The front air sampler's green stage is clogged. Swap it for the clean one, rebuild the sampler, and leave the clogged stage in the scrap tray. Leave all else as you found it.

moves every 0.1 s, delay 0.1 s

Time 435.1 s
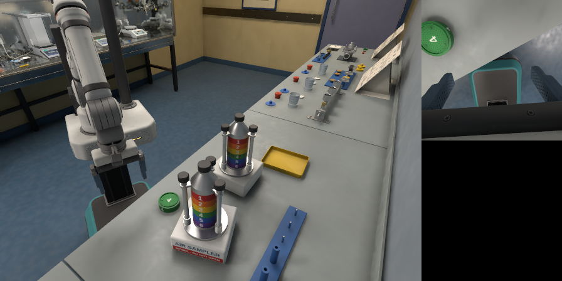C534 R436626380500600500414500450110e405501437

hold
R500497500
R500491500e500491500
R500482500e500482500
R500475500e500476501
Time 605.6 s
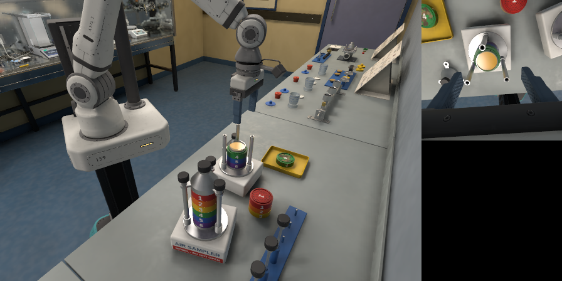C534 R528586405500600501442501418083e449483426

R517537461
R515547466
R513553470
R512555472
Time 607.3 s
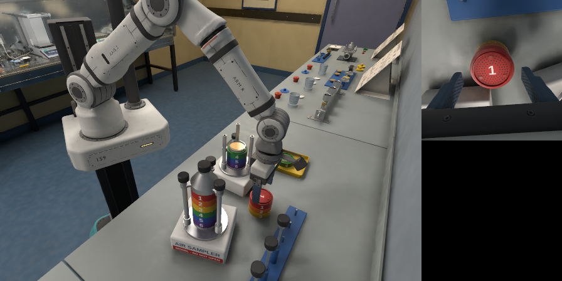C534 R539635379500600500443501418083e478511405

R499524500
R499527500
R500528500
R500527500
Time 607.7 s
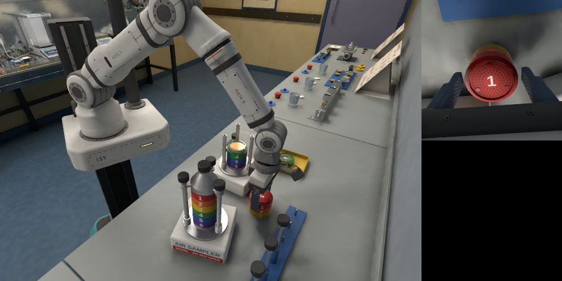C534 R539645379500600501443501418083e482517404

R500521500
R500514500
R500507500
hold
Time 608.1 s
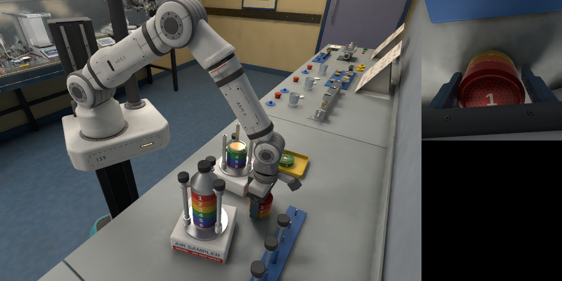C534 R539652379500600501443501418083e485522403

hold
hold
R499500500499500500482
hold
R500500501500500500500
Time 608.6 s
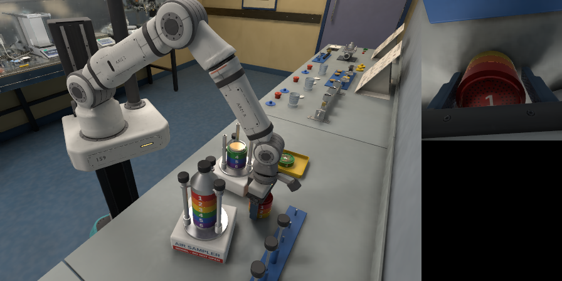C534 R539652378500600500443500418077e485522403

hold
hold
R500500500500500500492
R500494500
R500483500
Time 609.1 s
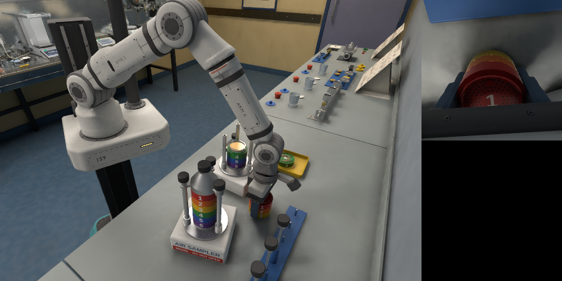C534 R539652379500600500443500418070e485521403

R499467503
R497451507
R495442512
R493440515
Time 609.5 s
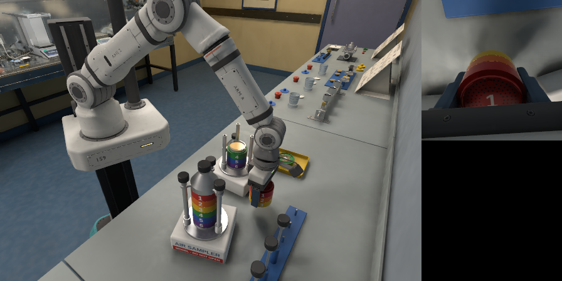C534 R538635381500600500443500418070e478510407

R492441518
R491441520
R491441521
R491441522
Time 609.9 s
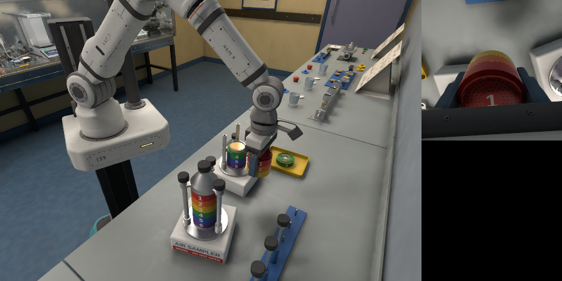C534 R535611389501600500442500418070e466495415

R490442524
R489444526
R487451531
R484462537
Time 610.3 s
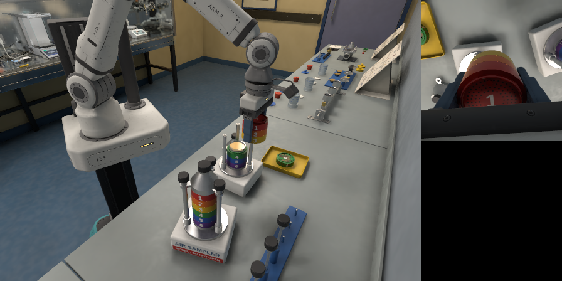C534 R530589399501600500442500418070e453485423

R483481539
R484504536
R488526528
R493541518
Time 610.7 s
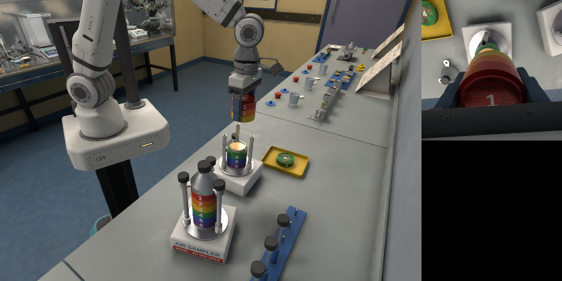C534 R524589413500600500442500418070e447481429

R496546509
R498542503
R500532500
R500523500
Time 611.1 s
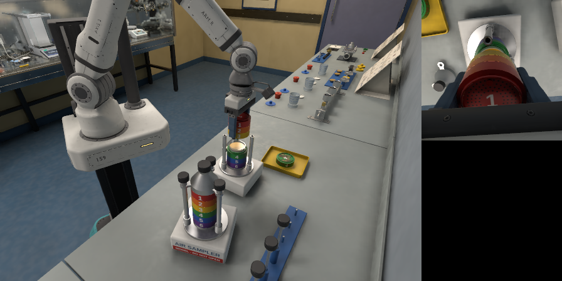C534 R523606416500600500442500418070e455485428

R500513500
R500505500
hold
R499499500
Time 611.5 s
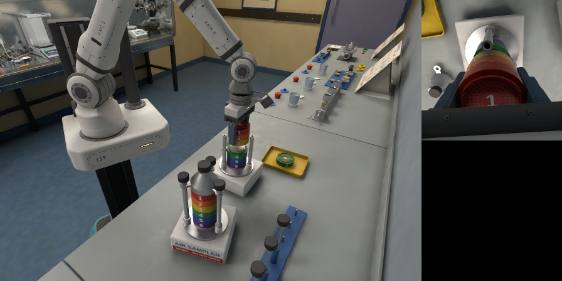C534 R523610416500600500442500418070e457487428

hold
R500500500
R500505500
R499511500
R499514500
R499514500
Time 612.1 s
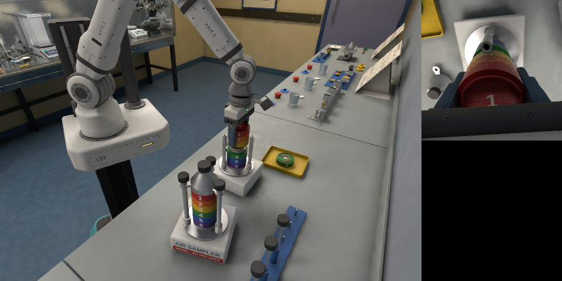C534 R523613416500600500443500418070e460488428

R499512501
R499509501
R500506500
R500505500
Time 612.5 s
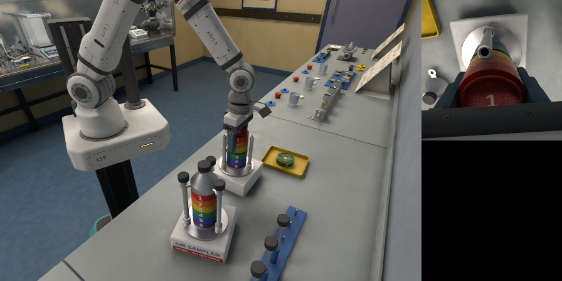C534 R523618416500600500442500418070e462490427

R500504500
R500502500
hold
hold
R500499500
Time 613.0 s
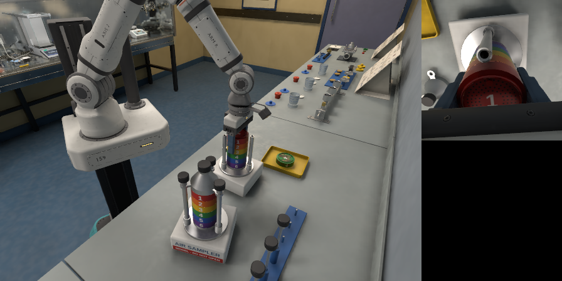C534 R523619416500600500442500418070e463490427

hold
hold
hold
R500500500500500500514
R500500500500500500513
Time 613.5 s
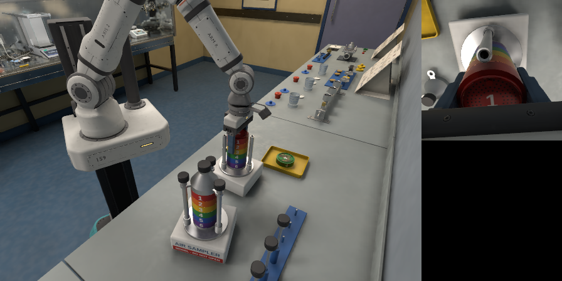C534 R523619416500600500443500418071e463490427

hold
hold
hold
R500493500
R500484500
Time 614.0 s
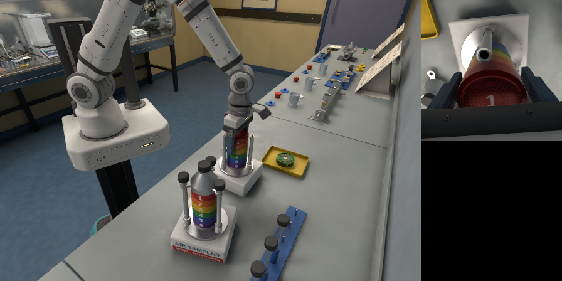C534 R523619416500600500443500418083e462490427

R500473500
R500465500
R500459501
R500455502
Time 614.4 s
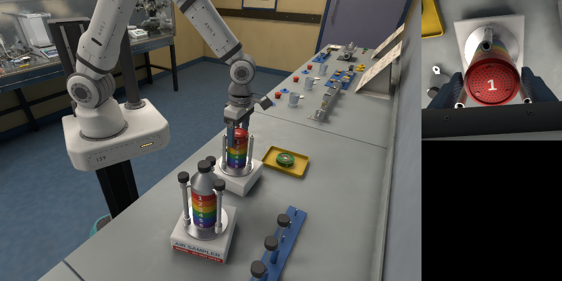C534 R523607416500600500443500418083e454485429

R500453508
R501452516
R502464530
R503481542
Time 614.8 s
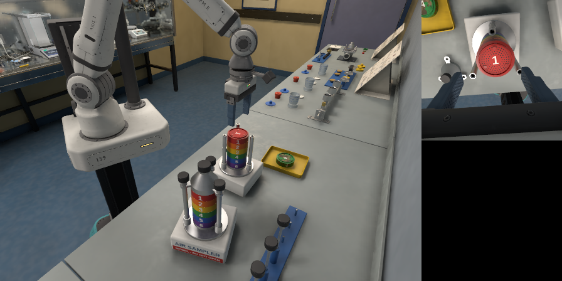C534 R523588420501600500442500418083e445480432

R504504550
R505521551500499500500
R504535548
R503542543
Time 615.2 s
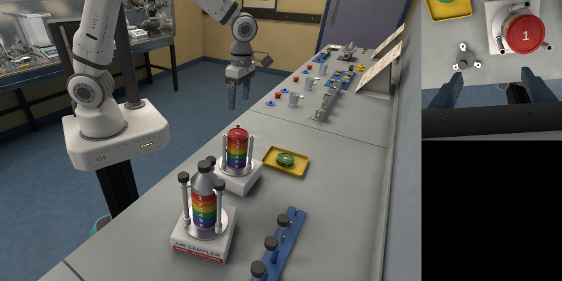C534 R525591440500600499443500418083e449482439

R502546539
R502549536501500500500
R502550532
R502552529
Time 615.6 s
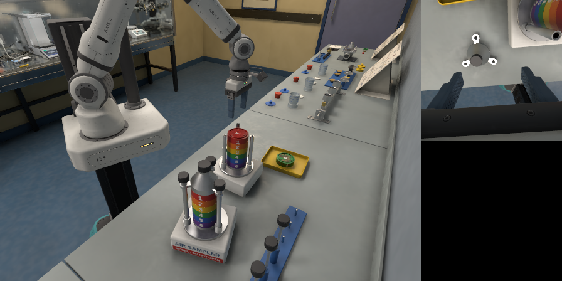C534 R526610455500600500443500418083e461489447

R502548522
R501543516
R500532508
R500523503
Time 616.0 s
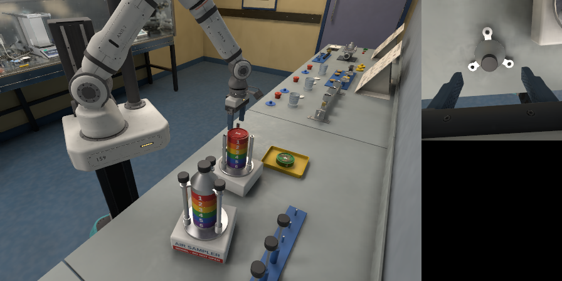C534 R527629464500600500443500418083e471498452

R500512500
hold
hold
hold
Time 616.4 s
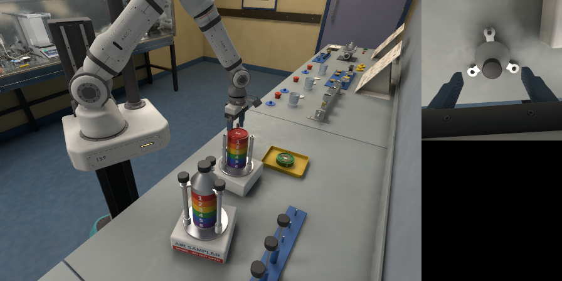C534 R527633464500600500443500418083e473500452

R500500500
R500503500
R500511500
R500519500
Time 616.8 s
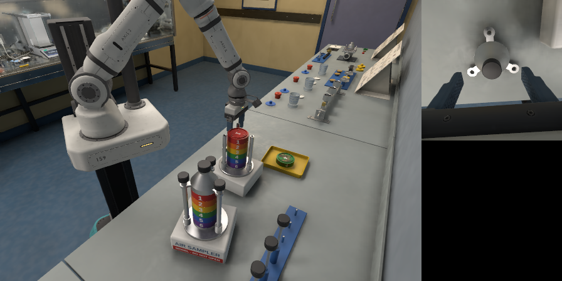C534 R527635464500600500443500418083e474501453

R500526500
R500528500
R500530500
R500528500
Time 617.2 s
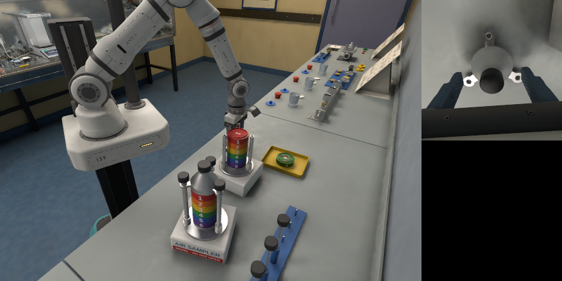C534 R527646464500600500443500418083e480508454

R500522500
R500514500
hold
R499502499
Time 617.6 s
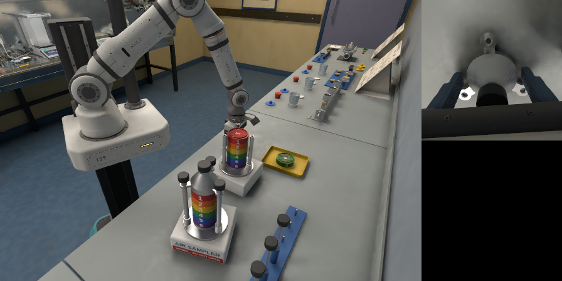C534 R527652464500600500443500418083e484512455

hold
hold
R500500500500500500483
hold
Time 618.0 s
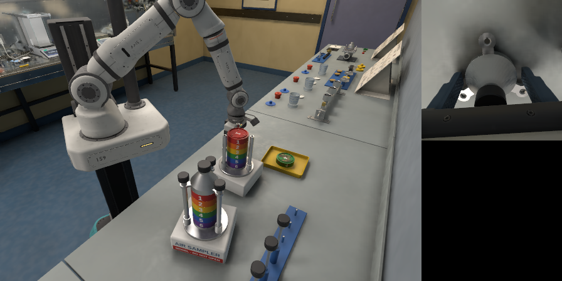C534 R527653464500600500443500418083e484512455

hold
hold
R500499500500500500494
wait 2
R500491500
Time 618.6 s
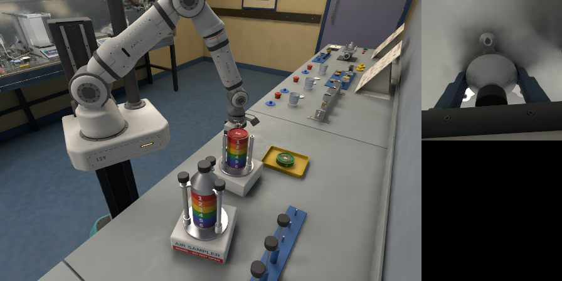C534 R527653464500600500443500418069e484512455

R500479500
R500462499
R499448496
R500439492
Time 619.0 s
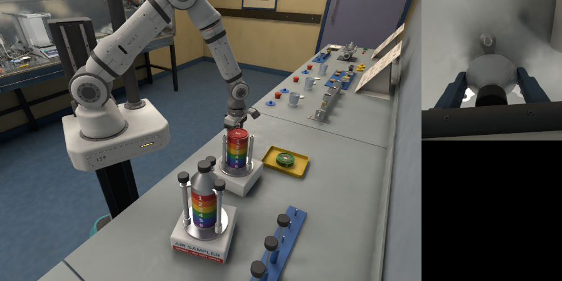C534 R527639463501600500443500418069e476503453

R499437488
R499437485
R499438482
R499440476
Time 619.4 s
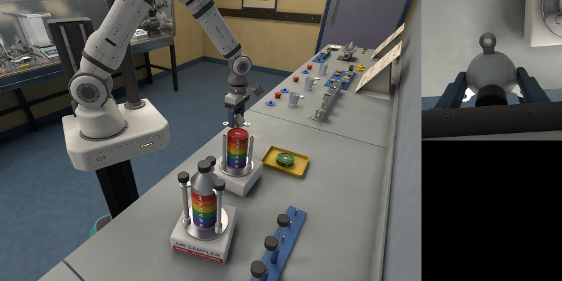C534 R527614458501600500443501418069e461489447

R498444471
R497451462
R497460453
R497475444
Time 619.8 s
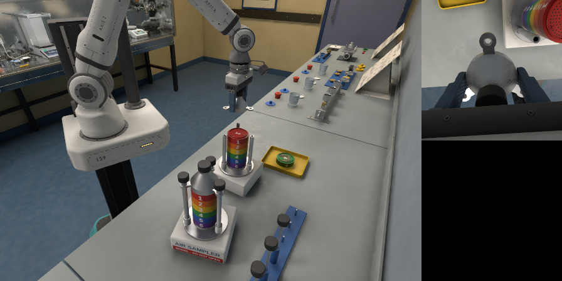C534 R525594443501600500443501418069e449482439

R497489439
R496501443
R497508451499501500500
R497513466
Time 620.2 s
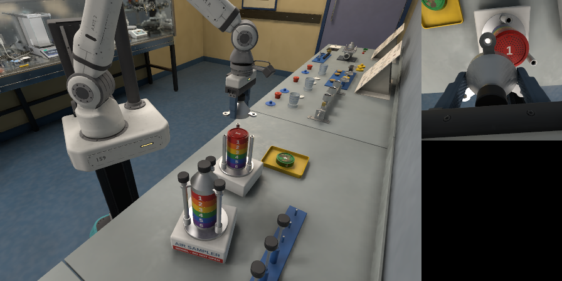C534 R524592420500600501443501418069e447481431

R499515482
R500511494
hold
R500501500500500500500
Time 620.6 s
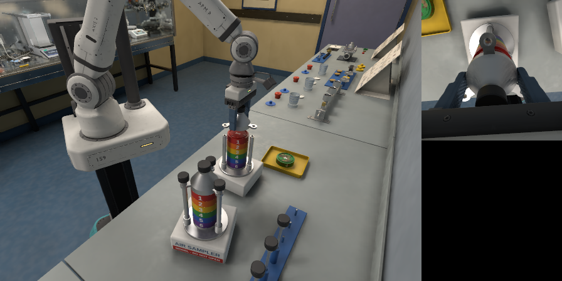C534 R523597416500600500443500418069e450482429

hold
hold
R500507501
R499514501
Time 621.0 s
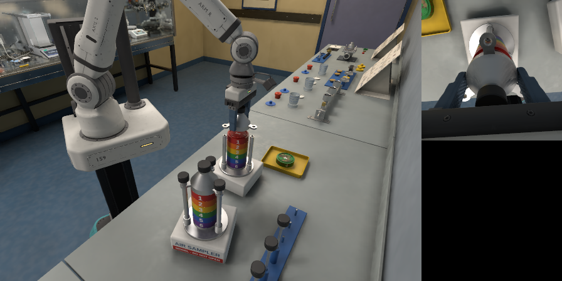C534 R523598416500600500443500418069e450483429

R499517500
R499514500
R499511500
R500508500
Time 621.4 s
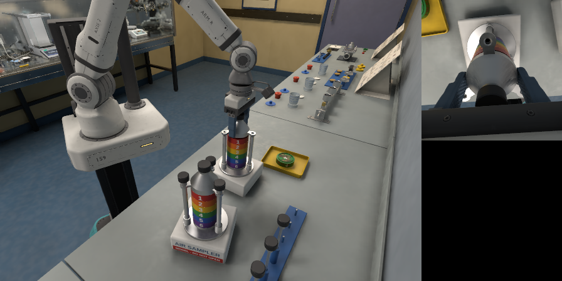C534 R523604416500600500443500418069e454485429

R500504500
R500503500
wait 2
R500500500
hold
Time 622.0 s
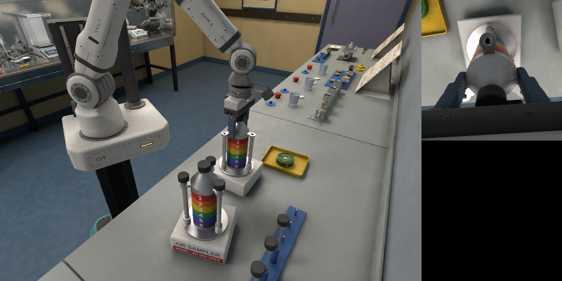C534 R523604416500600500443500418069e454485429

hold
hold
R500499500
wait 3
R500500500500500500514
R500500500500500500512
hold
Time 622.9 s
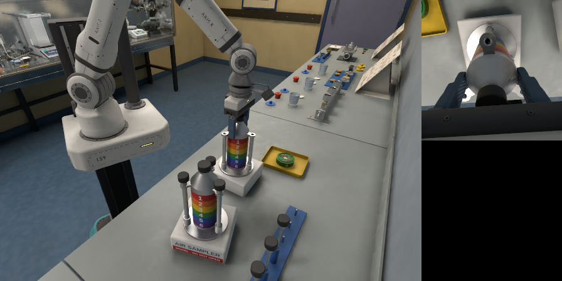C534 R523604416500600500443500418079e454485429

hold
R500497500
R500488500
R500475500500499500500
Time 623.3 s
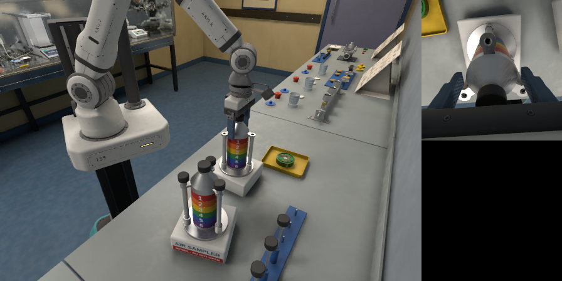C534 R523602416500600500443500418081e453484429

R500458498500497500500
R501447493500496500500
R505448480500494500500
R508461466500494500500
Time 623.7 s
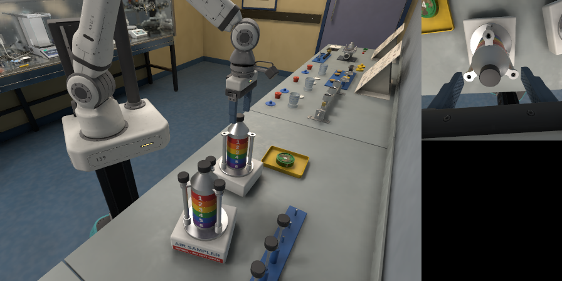C534 R524584412500600500447500415081e444480429

R511483450500493500500
R513502441500494500500
R514514437500494500500
R514518437500495500500
